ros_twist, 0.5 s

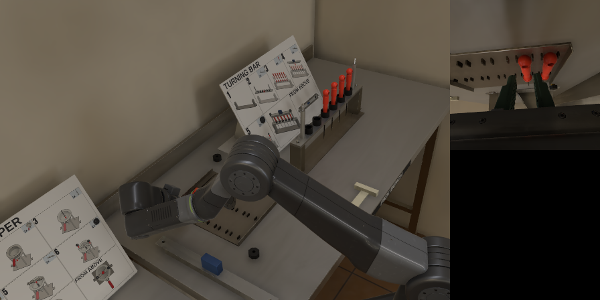R 539 459 52, 48 -54 -69, 75 66 0, 25. Base. Camera -460 473 962, 80 -11 -59, -20 -98 -9

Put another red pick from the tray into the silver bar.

twist: {linear: {x: 0.002, y: 0.002, z: -0.003}, angular: {x: -0.02, y: -0.01, z: 0.01}}
gripper: {position: 0.025}
cmd_vel: {linear: {x: 0.000, y: 0.000}, angular: {z: 0.000}}
